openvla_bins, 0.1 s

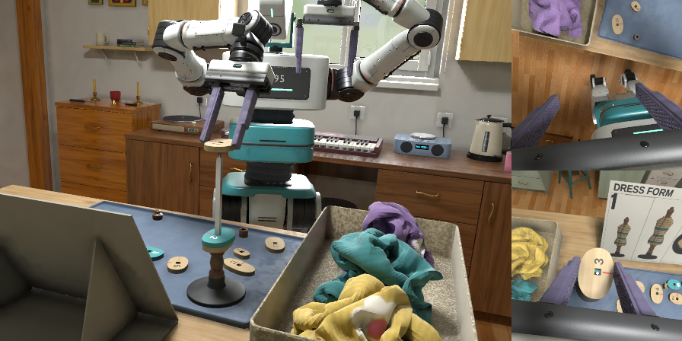R -67 -59 927, -25 92 -31, -93 -13 35, 56. L 186 -271 1304, -4 97 25, -100 -4 -3, 128. Base. Camera 514, 4 -97 -25

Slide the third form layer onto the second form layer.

127 129 128 128 128 128 91 128 128 128 128 128 128 255 128 128 128
